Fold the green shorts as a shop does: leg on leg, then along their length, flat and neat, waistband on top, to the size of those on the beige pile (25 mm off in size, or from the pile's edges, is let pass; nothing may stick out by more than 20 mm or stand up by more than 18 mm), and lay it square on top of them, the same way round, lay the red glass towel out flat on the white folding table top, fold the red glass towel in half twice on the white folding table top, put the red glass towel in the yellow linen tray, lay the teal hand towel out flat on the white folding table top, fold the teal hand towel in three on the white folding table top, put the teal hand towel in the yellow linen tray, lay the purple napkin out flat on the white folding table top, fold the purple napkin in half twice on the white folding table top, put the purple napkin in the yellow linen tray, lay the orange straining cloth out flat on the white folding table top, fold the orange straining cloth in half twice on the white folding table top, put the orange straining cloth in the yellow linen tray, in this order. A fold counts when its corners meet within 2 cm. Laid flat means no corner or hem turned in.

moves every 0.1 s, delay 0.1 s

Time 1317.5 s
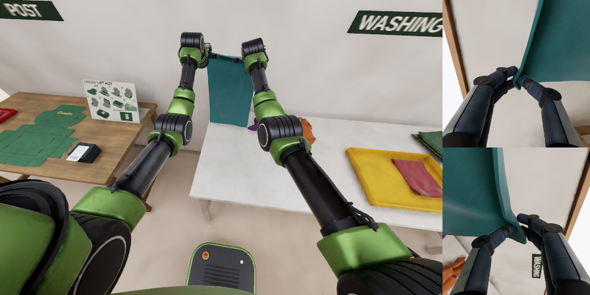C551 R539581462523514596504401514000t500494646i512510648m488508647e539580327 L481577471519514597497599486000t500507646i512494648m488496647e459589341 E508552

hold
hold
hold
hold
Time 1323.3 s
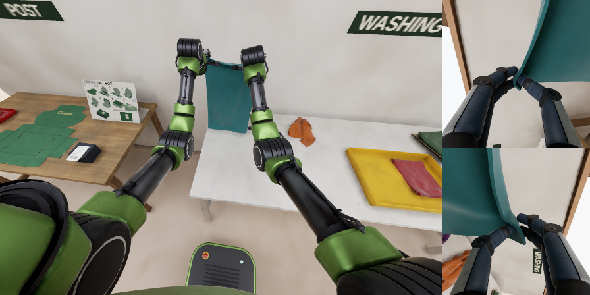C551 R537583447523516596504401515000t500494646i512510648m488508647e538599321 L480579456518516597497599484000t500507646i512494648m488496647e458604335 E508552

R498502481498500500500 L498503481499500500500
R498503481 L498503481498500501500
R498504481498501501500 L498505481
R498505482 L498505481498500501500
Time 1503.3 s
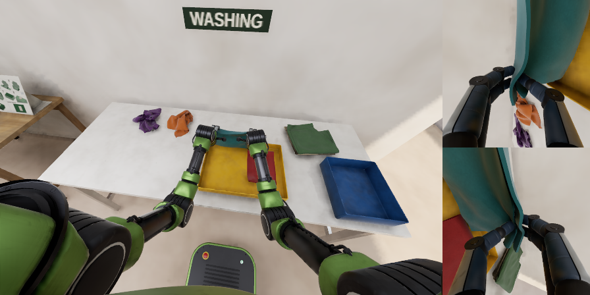C552 R547669407515542590507409541004t500488644i512509646m488509647e550648280 L493670415523542588489591460003t500511646i512490648m488490648e459649292 E508552

R497503486498500500500 L499501487
R497503487 L499502487498500500500
R498504487498500500500 L498502487498500500500
R498504486498501500500 L498503486498500501500
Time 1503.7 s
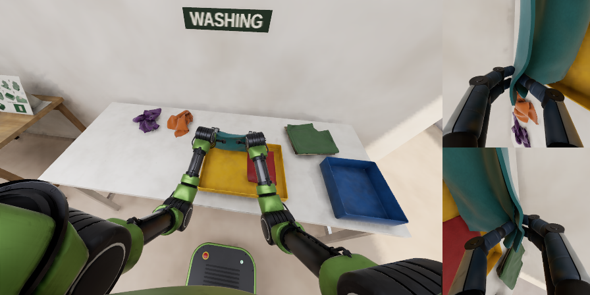C552 R546671403515544589507410543004t500488644i512509646m488509647e550649277 L493671411523544587489590458003t500511646i512490648m488490648e458650289 E508552

R499504486 L498504485498500501500
R499505486498500500500 L498504486
R499504487 L498504486498500500500
R498505487498500500500 L498505487
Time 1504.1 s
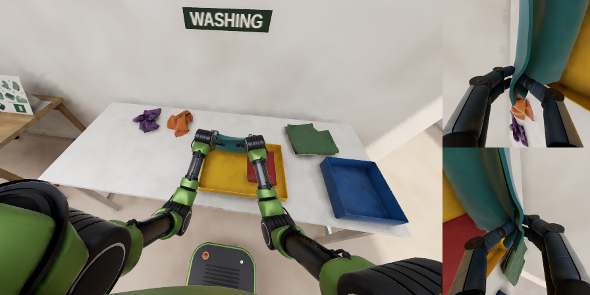C552 R545673398516546588508411545004t500488644i512509646m488508647e551651274 L492672407522546586488589456003t500511646i512490648m488490648e458652286 E508552

R498505487498500500500 L499506487498500501500
R498506487498500500500 L499507488498500501500
R498506488498500501500 L498506488
R498507488498500501500 L498507488498500500500
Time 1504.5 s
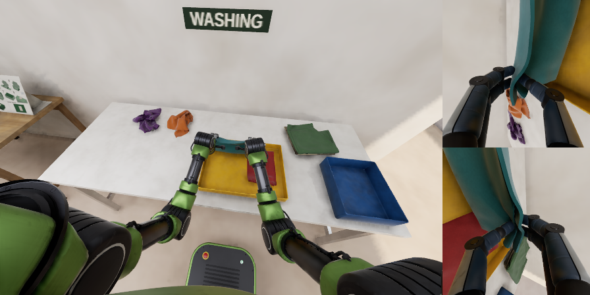C552 R544675394515548586508412547004t500488644i512509646m488508647e551652271 L492675402522548585487588454003t500511646i512490648m488490648e457653283 E508552

R498507488498500500500 L498508488498500500500
R498507488498500500500 L499508488498500501500
R498507489498500500500 L499509488498500501500
R499508489498500501500 L498509489498500501500
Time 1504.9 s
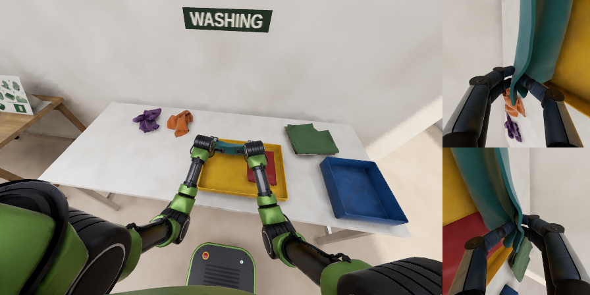C552 R544678390515550585508413549004t500488644i512509646m488508647e551653268 L491678399522550584487586451003t500511646i512490648m488490648e456654280 E508552

R499508489498500501500 L498509490498500500500
R499508489497500500500 L499509490498500500500
R499508490497500500500 L499509490497500501500
R499509490497500500500 L499510490497500501500
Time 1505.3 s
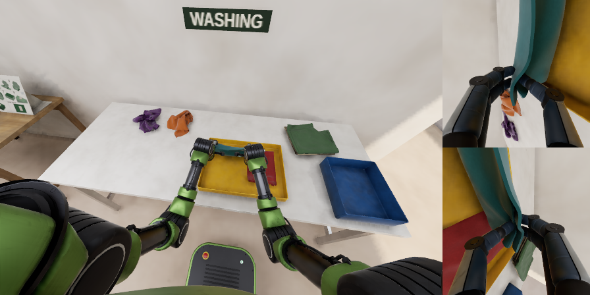C552 R543681387515553584509415552004t500488644i512509646m488508647e551654266 L491681395521553582486585449003t500511646i512490648m488491648e455655278 E508552

R499510491 L498510490497500501500
R499510491498500501500 L498510491497500501500
R499510491497500501500 L499510491
R499510491 L499510491497500501500
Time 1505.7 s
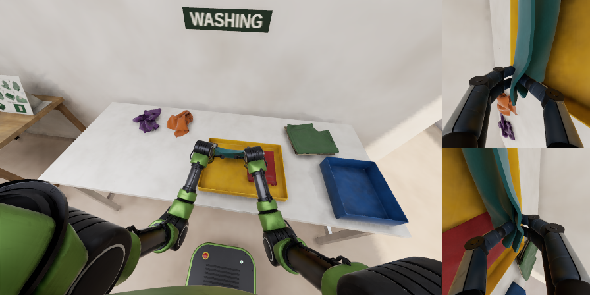C552 R543685384514555582509417555004t500488644i512509646m488508647e551655264 L490685392521556580485583446003t500511646i512490648m488491648e455656276 E508552

R499510491497500500500 L499510491
R499510491497500500500 L498510492497500501500
R499510491497500500500 L499511491497500501500
R499511492497500501500 L499511492497500501500
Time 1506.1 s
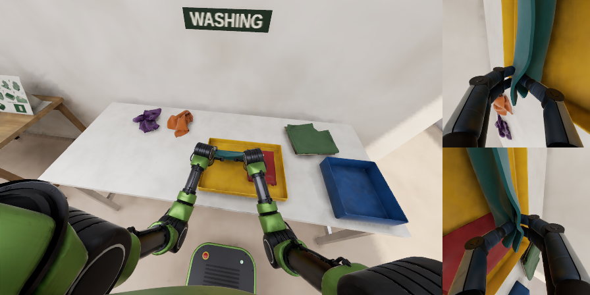C552 R542688381514558580510419558004t500488644i512509646m488508647e552655262 L490689389520559578485581443003t500511646i512490648m488491647e455656274 E508552

R499511492497500501500 L499511492
R499511492497500501500 L499511492497500500500
R499510492497500500500 L499511492497500500500
R499510492497500500500 L499511492497500501500
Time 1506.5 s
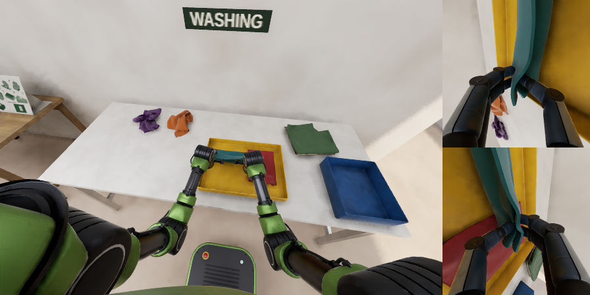C552 R542693378514561578510421560004t500488644i512509646m488508647e552655261 L489693387520561576484579441003t500511646i512490648m488491647e454656273 E508552

R499510492 L499511492497500501500
R499511492497500501500 L499511493
R499511493 L499511493497500501500
R499509494498500501500 L499510494
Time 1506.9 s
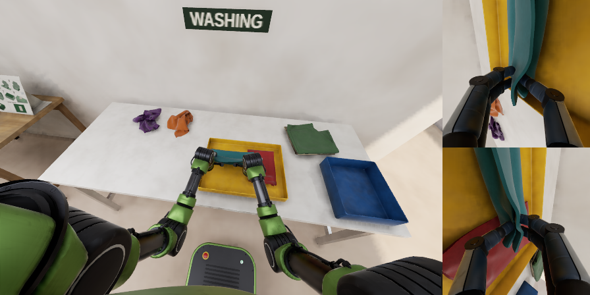C552 R541696376513564576511423563004t500488644i512509646m488508646e552656260 L489698385519564574483577438003t500511646i512490648m488491647e454657272 E508552

R499507495498500500500 L499508495
L500504496499500500500
R500501498 L500501498
hold
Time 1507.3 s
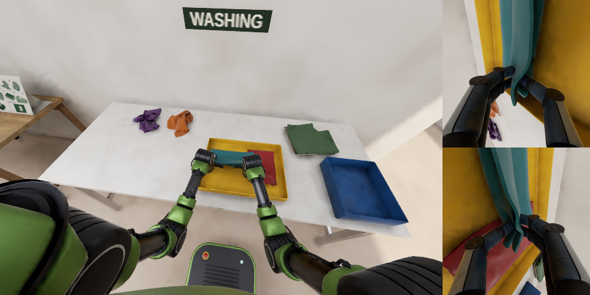C552 R541699375513565574511424565004t500488644i512509646m488508646e552656260 L489700383519566573483575437003t500511646i512490648m488491647e454657271 E508552

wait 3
R500500498 L500500498
R500501496 L499501496
R499502494499500501500 L499503494499500501500
R499503493 L498504493
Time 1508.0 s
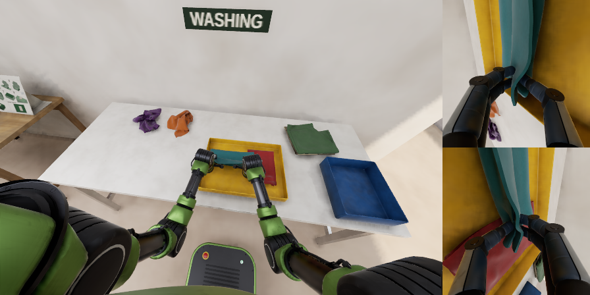C552 R541699374513566574511424565004t500488644i512509646m488508646e552656259 L489701383519566573483575436003t500511646i512490648m488491647e454657271 E508552

R499504493498500501500 L498505492498500501500
R500504492498500500500 L498505492
R499504492498500500500 L499505492498500500500
R499504492498500500500 L499505492498500500500
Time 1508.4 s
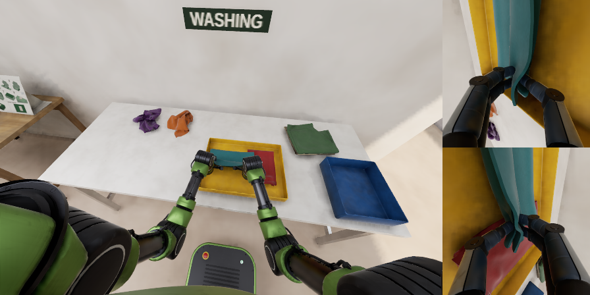C552 R541701372513567573512426566004t500488644i512509646m488508646e552656258 L488702381518567572482574435003t500511646i512490648m488491647e453657270 E508552

R499504492 L499505492498500501500
R499504492498500501500 L499505492498500501500
R499504492 L499505492
R500504492498500501500 L498505492498500500500
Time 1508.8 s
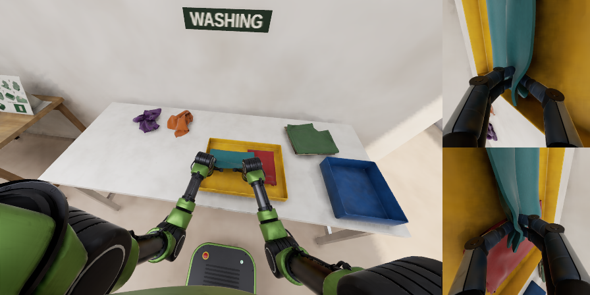C552 R540702369512569572512427568004t500488644i512509646m488508646e552657257 L488704378518569570482572433003t500511646i512490648m488491647e453657268 E508552

R499504492 L498504492
R499504492498500500500 L498504492498500501500
R499504492 L499505492
R499504492498500500500 L499505492498500501500
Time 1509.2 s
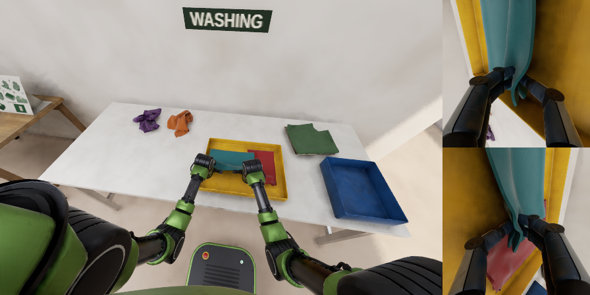C552 R540704367512570570512429569004t500487644i512509646m488508646e553657255 L487706375518570569482571432003t500511646i512490647m488491647e452658267 E508552

R499503493 L499505493
R499502495 L499503494
R500501496
hold
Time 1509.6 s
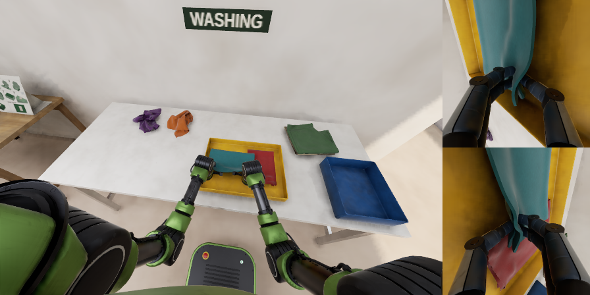C552 R540706365512571569512430570004t500487644i512509646m488508646e553657254 L487708373517572567481570431003t500511647i512490647m488491647e452658266 E508552

hold
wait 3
R500498501t500509496i500493497m500492496 L500498501t500485493i500512495m500511495
R500496502t500503498i500499499m500498498 L501497502t500492496i500506497m500506497
R501494504t500492501i500511501m500511500 L501495505t500506498i500493499m500492499
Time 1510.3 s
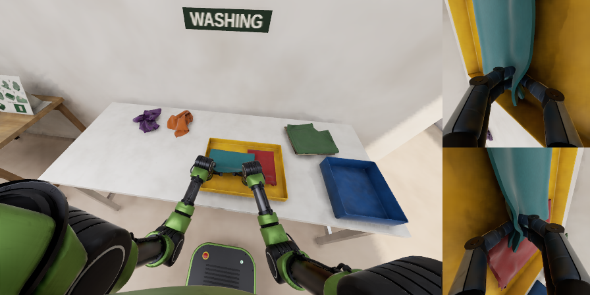C552 R540706365512571569512430570004t500487644i512509646m488508646e553657254 L487708373517572567481570431003t500511647i512490647m488491647e452658266 E508552

R501493505t500496501i500507501m500508500 L502493506t500501499i500498499m500497499
R501493506t500487502i500516501m500517501 L502493506t500510499i500489499m500488499
R500494505t500486501i500514500m500515500 L501494505t500518500i500483500m500483500
Rt500489500i500511500m500511500 Li500485500m500485500
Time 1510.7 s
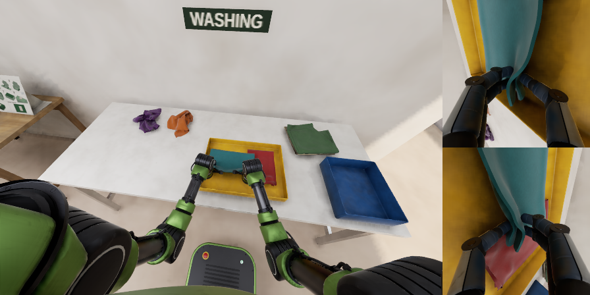C552 R540704366512572569512430570019t500481645i512517647m488517646e553657256 L487706375517572567481570431012t500515645i512486646m488486646e453658268 E508552

R500498500 Lt500509500m500491501
Rt500499500 Li500497500
Lt500498500
L501499499
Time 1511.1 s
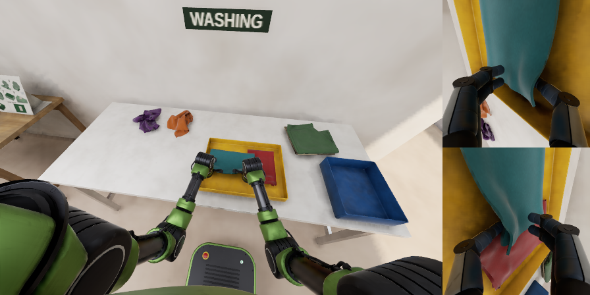C552 R540703367512572569512430570040t500470645i512528647m488528646e552657256 L487706376517572567481569431041t500530645i512472646m488472647e453657268 E508552

Lt500499500
hold
R500500499
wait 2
R500500497 L500500497
R499500495 L500500495
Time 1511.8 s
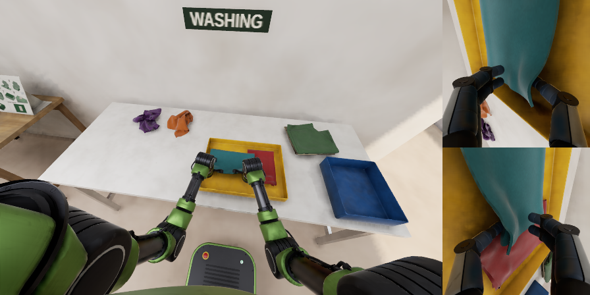C552 R540703367512572569512430570040t500470646i512528647m488528646e552657256 L488706376517572567481570431040t500529645i512472646m488472647e453657269 E508552

R499500492 L499499492
R498500489 L498499489
R498500487 L498499487
R497500487 L498499487
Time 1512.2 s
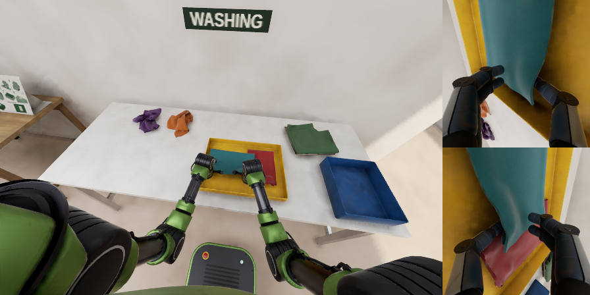C552 R540703365512572569512430570040t500470646i512528647m488528646e553657254 L487706374517572567481570431040t500529645i512472646m488472647e452658266 E508552

R497499487 L498499487
R496498488 L498499488
R496498488 L498498487
R496496488t500501500 L499497488m500501500
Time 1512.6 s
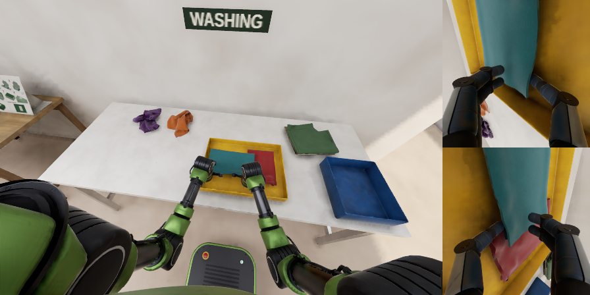C552 R539703361512572569512430570040t500471646i512528647m488528646e553658251 L487706370517572567481570431040t500529645i512472646m488472647e451658263 E508552

R497494489i500499500m500499500 L499495489t500499500i500501500
R498492490m500499500 L499493490
R499491491t500505499i500496500m500497500 L499490492t500496499i500503499m500504499
R499489492t500502500i500498500m500498500 L499489493t500498500i500502500m500502500
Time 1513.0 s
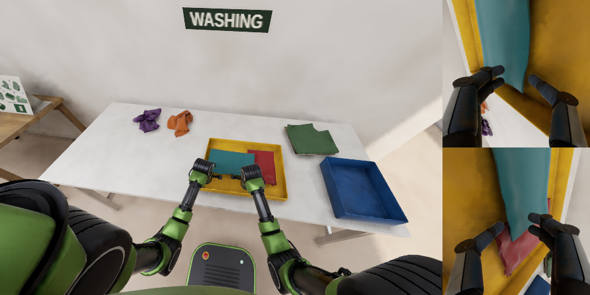C552 R537702357512571569512430570039t500471646i512527647m488527646e554658248 L486704366517572567481570431039t500529645i512473646m488473647e450659259 E508552

R499488494t500505499i500497500m500497500 L499489493t500496499i500503499m500504499
R499488494t500501500i500499500m500500501 L499489493t500499500i500501500m500501500
R499489493t500500501m500499500 L499488493t500497500i500502500m500503500
R500489493t500500501 L499488493t500500501i500501501m500500501
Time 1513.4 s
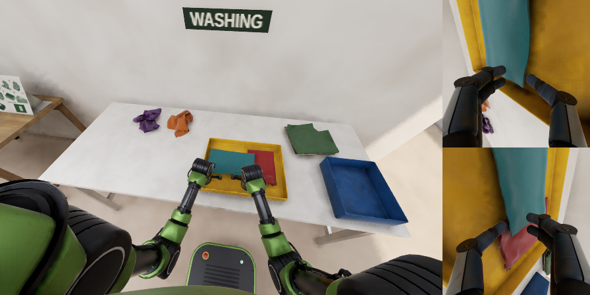C552 R537698355512572569512430570032t500475645i512525647m488525647e554659246 L486701364517572567481570431033t500525645i512475646m488476646e449659258 E508552

R500489493 L499488493t500497500i500502500m500503500
R500489493t500502499 L499489494t500500501i500501500m500501500
R500489494t500501499i500499500m500499500 L499489494i500501500m500500499
R501489494 L499489494t500501500m500499500
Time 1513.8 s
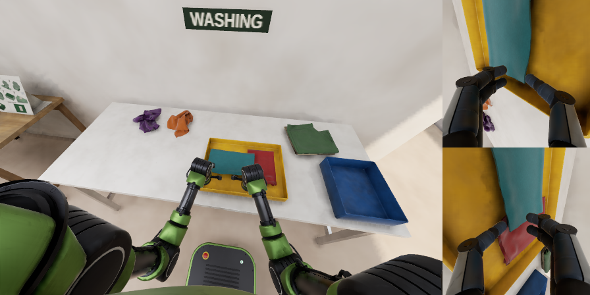C552 R537694353512571569512430570032t500475646i512525647m488525646e554659245 L485697362517572567481570431029t500523645i512476646m488478647e449659256 E508552

R501490495 L499490495
R501492496m500499500 L499492496
hold
hold
